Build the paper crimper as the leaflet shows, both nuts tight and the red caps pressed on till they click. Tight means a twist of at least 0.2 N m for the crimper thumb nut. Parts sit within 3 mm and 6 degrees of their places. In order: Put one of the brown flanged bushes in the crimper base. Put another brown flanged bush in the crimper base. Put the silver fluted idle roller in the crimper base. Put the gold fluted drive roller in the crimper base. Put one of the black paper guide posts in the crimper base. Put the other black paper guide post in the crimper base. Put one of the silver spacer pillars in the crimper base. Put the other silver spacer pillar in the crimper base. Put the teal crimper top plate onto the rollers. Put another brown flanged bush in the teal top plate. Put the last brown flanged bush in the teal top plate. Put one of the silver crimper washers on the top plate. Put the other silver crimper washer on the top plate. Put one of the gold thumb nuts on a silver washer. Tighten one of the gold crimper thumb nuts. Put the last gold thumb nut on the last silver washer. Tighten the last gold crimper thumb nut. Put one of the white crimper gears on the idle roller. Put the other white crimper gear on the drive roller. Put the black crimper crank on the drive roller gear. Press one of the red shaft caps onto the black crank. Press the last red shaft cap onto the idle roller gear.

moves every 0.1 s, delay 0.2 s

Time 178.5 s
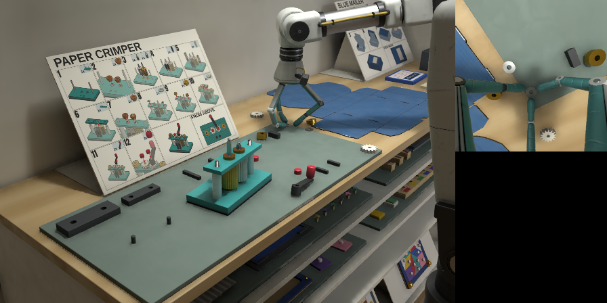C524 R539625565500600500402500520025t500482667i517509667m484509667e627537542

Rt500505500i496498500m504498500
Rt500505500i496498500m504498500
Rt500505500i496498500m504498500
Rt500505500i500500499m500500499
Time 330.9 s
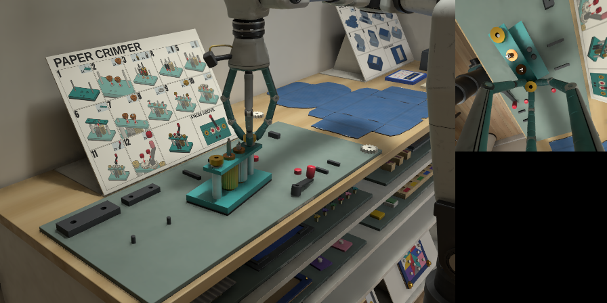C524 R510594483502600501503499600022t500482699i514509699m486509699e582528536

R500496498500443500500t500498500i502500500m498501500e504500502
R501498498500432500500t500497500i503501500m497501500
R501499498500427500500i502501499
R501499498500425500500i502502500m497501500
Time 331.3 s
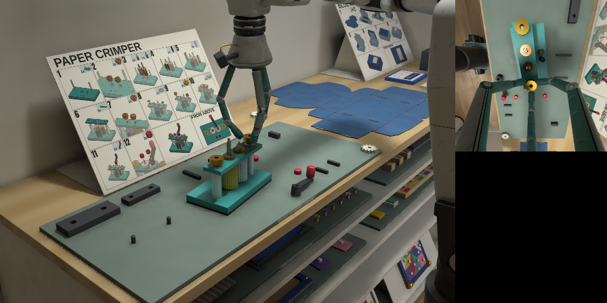C524 R510593483501600502450499587028t500479699i517510700m483510699e582528536

R500499498500425500500t500499500i502501500m498501500
R500499499500425500500m498501500e504504501
R500499499501425500500
R500499499501425500500
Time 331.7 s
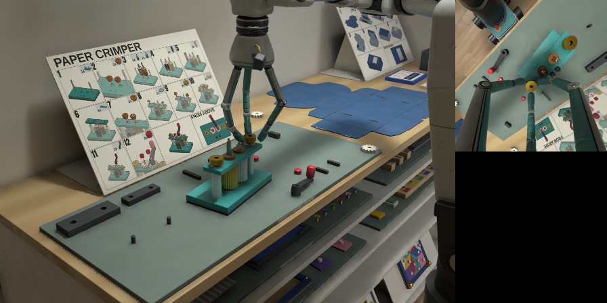C524 R510593484499600502402499520033t500477699i520511699m480512699e583530536

R501499498501424500500
R501499499500424499500
R501499499500425499500e505503502
R500499499500425500500
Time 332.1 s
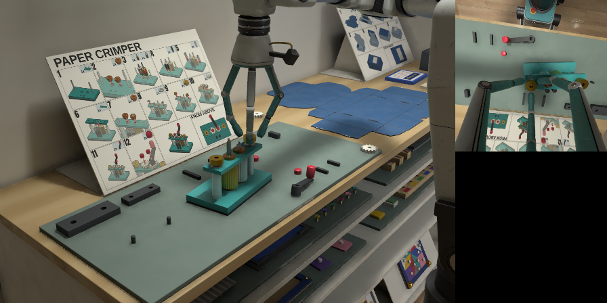C524 R509593484498600501421499438034t500477699i520511699m480512699e584532537

R499498498500425500500
R500499498500425500500
R500499498500425500500
R500499499500425500500e500503500
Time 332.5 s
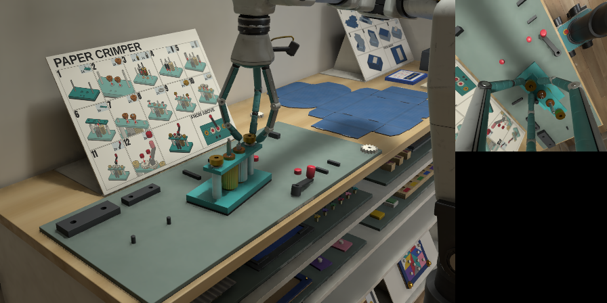C524 R508593483498600499494499400034t500477699i520511699m480512699e584533537

R500499499500424500500
R500499499501424500500
R499500498500425500500
R500502498500425500500e498504499
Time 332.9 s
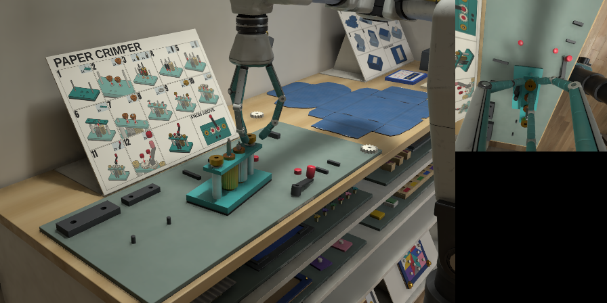C524 R509593482500600498572499431034t500477699i520511699m480512699e584534536

R500504499500429500500
R501503499500448501500
hold
R500500499500489500500
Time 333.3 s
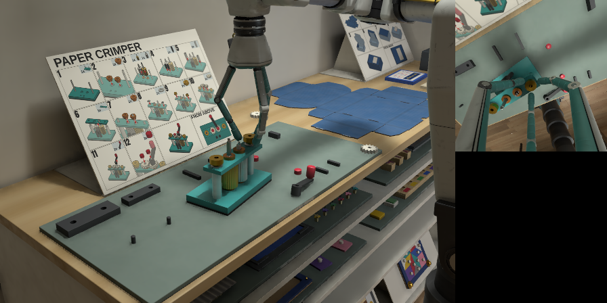C524 R509594482501600498600499502034t500477699i520511699m480512699e582535536

hold
hold
hold
R500499498500501500500t500505500i496498500m504497500
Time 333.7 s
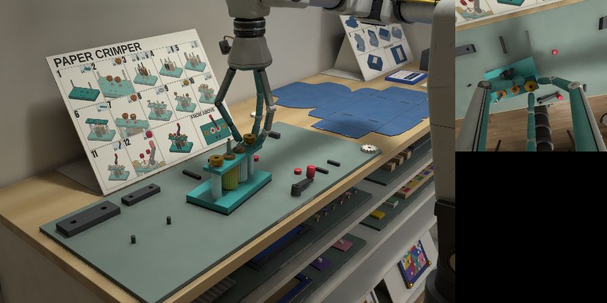C524 R509595482502600498599499512034t500477699i520511699m480512699e582535536

R500498498500504500500
R500499498500512500500t500505500i496498500m504497500
R500499499501522500500t500500499i496498500m504498500
R501499499501540500500t500499500i496498500m504498500
R500499499501557500500i500499500m504498500
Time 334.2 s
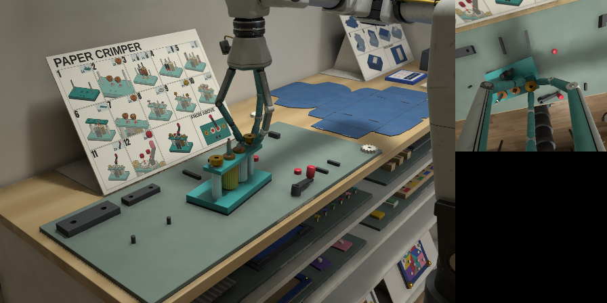C524 R509595482501600498600499504025t500481700i516510699m484509699e582535536

R500499499500568501500t500505499i496498498m504497498e506497502
R499499499500573501500t500512497i489495496m510492496
R500499499500575500500t500517495i481491493m516488493
R500499498500575500500t500515495i481491493m517486492
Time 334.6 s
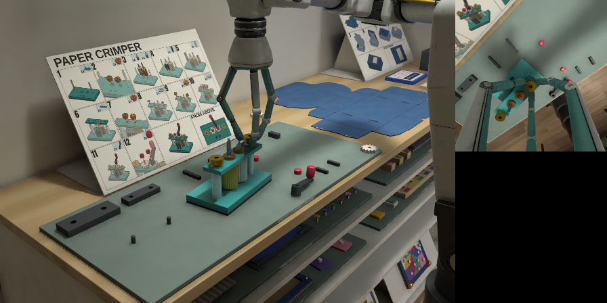C524 R509595482500600498583499445023t500481699i516507699m486509700e584535536

R500498498500575500500i481492493e503497501
R500498498500575500500
R500498498500576500500m517485492
R500498498500576500500
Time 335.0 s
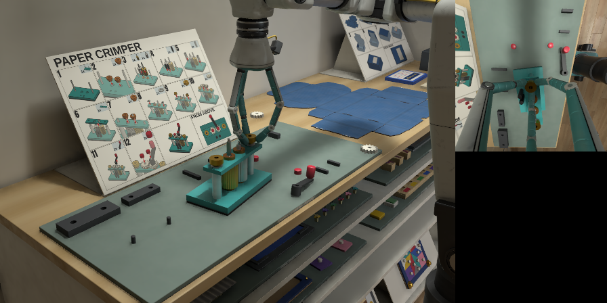C524 R508595483498600499514499401020t500483699i514507699m486509699e584534537

R500498498500576500500e500496500
R500498499500575500500
R500498499500575500500i481493493
R500498499500575500500
